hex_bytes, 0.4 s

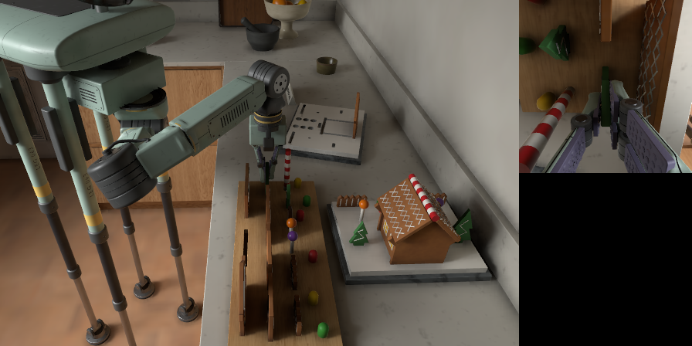R 19 604 838, 0 100 1, -100 0 -1, 8. Base. Camera 682, 0 59 81, 100 0 0

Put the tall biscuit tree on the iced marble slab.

7EC7FA7288008007C7F5C800800800
